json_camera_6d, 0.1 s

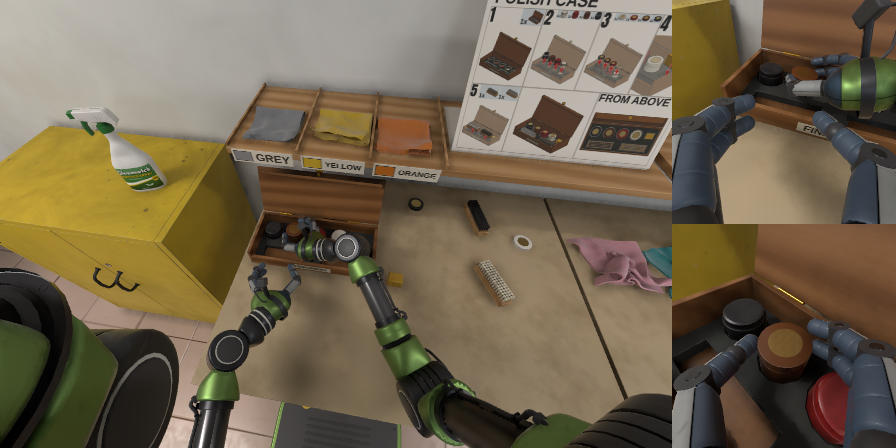R -128 18 828, -51 -38 77, 78 -58 23, 48, tips 0 -33 146, 12 31 147, -12 33 147. L -158 121 708, -7 -56 82, 100 -7 4, 56, tips 0 37 145, 12 -36 147, -12 -36 147. Base. Camera 1531, 0 -60 -80
{"right": {"position": [-0.128, 0.018, 0.828], "rotation": [-0.357, -0.724, -0.591, 0.782, -0.577, 0.234], "gripper": 0.048, "thumb": [0.000, -0.033, 0.146], "index": [0.012, 0.031, 0.147], "middle": [-0.012, 0.033, 0.147]}, "left": {"position": [-0.158, 0.121, 0.708], "rotation": [-0.031, -0.824, -0.566, 0.997, -0.066, 0.041], "gripper": 0.056, "thumb": [0.000, 0.037, 0.145], "index": [0.012, -0.036, 0.147], "middle": [-0.012, -0.036, 0.147]}, "base": [0.000, 0.000, 0.000]}

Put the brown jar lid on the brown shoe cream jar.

{"right": {"position": [-0.128, 0.020, 0.830], "rotation": [-0.357, -0.723, -0.591, 0.782, -0.577, 0.234], "gripper": 0.046, "thumb": [0.000, -0.031, 0.145], "index": [0.012, 0.031, 0.147], "middle": [-0.012, 0.031, 0.147]}, "left": {"position": [-0.158, 0.121, 0.708], "rotation": [-0.031, -0.824, -0.566, 0.997, -0.066, 0.041], "gripper": 0.056, "thumb": [0.000, 0.037, 0.145], "index": [0.012, -0.035, 0.146], "middle": [-0.012, -0.037, 0.146]}, "base": [0.000, 0.000, 0.000]}
